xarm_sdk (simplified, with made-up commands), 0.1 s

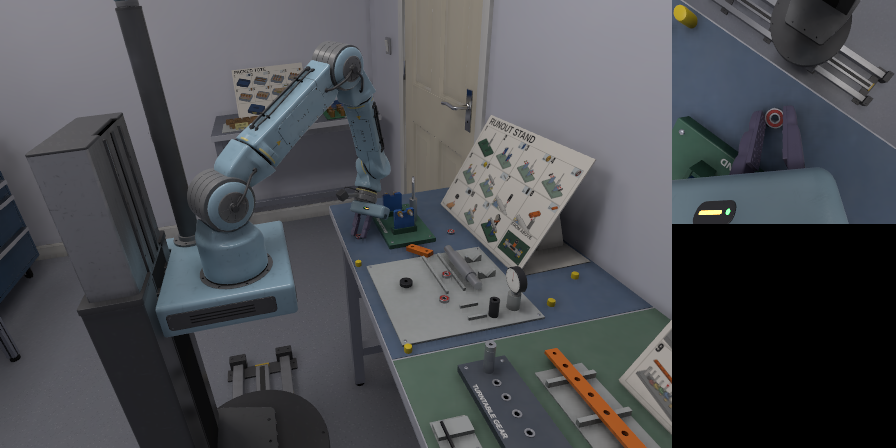R 384 179 9, -41 -40 -82, -70 72 0, 21. Base. Camera 165 -891 611, 13 88 -46, 98 -19 -8
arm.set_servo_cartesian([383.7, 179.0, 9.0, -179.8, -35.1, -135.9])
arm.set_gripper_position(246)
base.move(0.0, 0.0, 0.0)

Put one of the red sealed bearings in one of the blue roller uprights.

arm.set_servo_cartesian([381.1, 178.1, 17.4, -180.4, -34.8, -135.6])
arm.set_gripper_position(116)
